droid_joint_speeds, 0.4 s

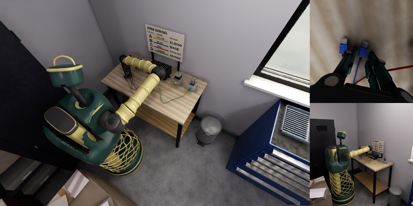R joints 101 9 78 98 100 78 -150, 648 197 18, 0 0 -100, 84 -55 0, 33. Torso joints 552. Base. Camera -109 -789 1201, 42 37 -83, 56 -82 -8

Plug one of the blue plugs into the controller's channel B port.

[0.00, 0.00, 0.00, 0.01, -0.01, -0.01, 0.01, 1.00, 0.000, 0.000, 0.000, 0.000]
